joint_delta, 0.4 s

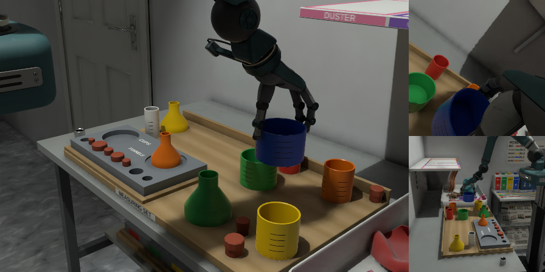R joints 13 42 123 -23 0, 546 -94 190, 0 0 -100, 98 -22 0, 86, tips 15 -4 125, 21 98 126, 4 97 125. Torso joints 841. Base. Camera -62 -587 477, 61 71 -37, 76 -65 1

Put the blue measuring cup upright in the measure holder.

R422490537475502485t500512502i499493501m500496500 B500500500
